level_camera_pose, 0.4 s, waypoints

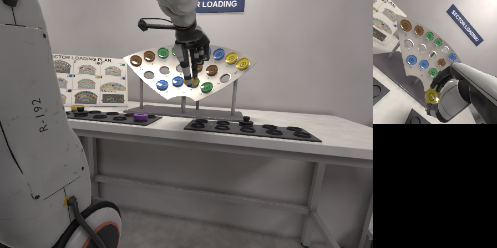R 14 -12 774, 19 92 33, 13 -36 92, 46, tips 21 32 176, 34 99 178, 8 99 178, -14 60 79, -31 60 72. Base. Camera 1007, 1 21 98, 100 -5 0
R503497443519592533513464592046t500500500i500500500m500500500r500500500l500500500 B500500500

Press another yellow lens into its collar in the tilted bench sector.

R497484465520576561477443579031t503537489i497481495m500482494l501499501
